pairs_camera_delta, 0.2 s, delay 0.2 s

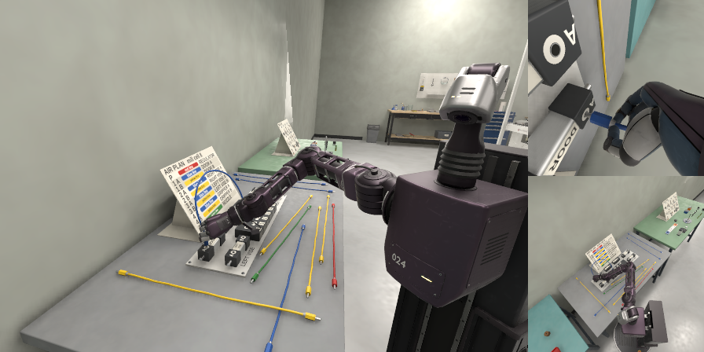R -197 195 858, -73 38 57, -51 26 -82, 0, tips 15 31 90, 16 45 92, 6 38 53, -9 37 46, -19 35 42. Base. Camera 541, 2 -95 -31

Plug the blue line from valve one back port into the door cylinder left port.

position x=+3 y=+9 z=+7 rotation rx=+0.0 ry=+0.1 rz=-0.3 thumb thumb_x=+4 thumb_y=+25 thumb_z=-19 index index_x=+6 index_y=-24 index_z=-21 middle middle_x=+0 middle_y=+0 middle_z=+0 ring ring_x=+0 ring_y=+0 ring_z=+0 little little_x=+0 little_y=+0 little_z=+0 | base forward=+0 left=+0 turn_left=+0.0
